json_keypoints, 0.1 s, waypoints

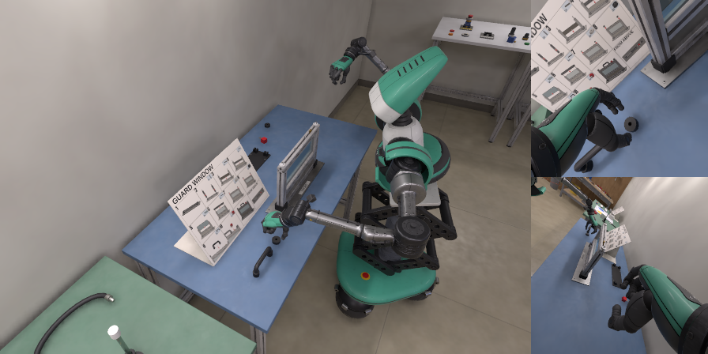R 370 -351 1072, 14 22 -97, 51 82 26, 20, tips 17 22 106, 17 71 108, 6 43 74, -10 40 66, -22 39 59. L 500 417 818, 0 0 -100, -91 42 0, 46, tips 15 -16 124, 24 -77 126, 6 -78 126, -10 -40 66, -21 -39 60. Base. Camera 330 1205 1791, 19 -73 -65, -97 -25 -1
{"right": {"points": [353.3, -376.8, 1187.9, 359.9, -366.8, 1066.8, 380.0, -334.2, 1077.1], "thumb": [16.9, 22.5, 106.3], "index": [16.8, 70.9, 107.6], "middle": [6.2, 43.5, 74.2], "ring": [-9.6, 40.2, 65.9], "little": [-21.6, 39.2, 59.2]}, "left": {"points": [500.1, 417.0, 937.8, 469.8, 431.0, 817.8, 530.0, 403.3, 817.7], "thumb": [15.3, -16.1, 124.4], "index": [23.7, -77.2, 125.6], "middle": [6.0, -77.7, 125.5], "ring": [-9.5, -39.9, 65.6], "little": [-21.5, -39.0, 60.1]}, "base": [0.0, 0.0, 0.000]}

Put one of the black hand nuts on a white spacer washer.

{"right": {"points": [354.0, -376.1, 1188.0, 360.6, -366.0, 1066.9, 380.6, -333.6, 1077.2], "thumb": [16.7, 23.1, 106.4], "index": [16.4, 71.2, 108.0], "middle": [6.2, 43.6, 74.7], "ring": [-9.6, 40.4, 66.0], "little": [-21.3, 39.1, 59.8]}, "left": {"points": [499.1, 417.5, 907.2, 469.8, 431.1, 787.0, 529.4, 403.2, 787.4], "thumb": [15.2, -17.0, 124.4], "index": [23.7, -77.1, 125.6], "middle": [6.0, -75.9, 125.5], "little": [-21.6, -38.9, 58.8]}, "base": [0.0, -0.1, 0.000]}
